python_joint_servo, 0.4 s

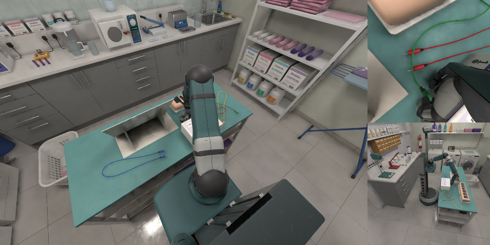R joints 25 53 92 51 53, 492 -158 38, -32 67 -67, 1 -70 -71, 13, tips 18 27 106, 17 67 107, 6 44 75. Torso joints 668. Base. Head -31 53. Camera 4 135 812, 52 -31 -80, -51 -86 0
arm.servo_j([0.429, 0.920, 1.598, 0.898, 0.917])
arm.gripper.move(0.013)
arm.move_thumb(0.018, 0.027, 0.106)
arm.move_index(0.017, 0.067, 0.107)
arm.move_middle(0.006, 0.044, 0.075)
torso.move(0.668)
base.move(0.000, 0.000, 0.000)
head.move(-0.537, 0.926)

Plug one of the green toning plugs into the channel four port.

arm.servo_j([0.416, 0.931, 1.611, 0.874, 0.917])
arm.move_thumb(0.018, 0.026, 0.107)
arm.move_index(0.017, 0.066, 0.107)
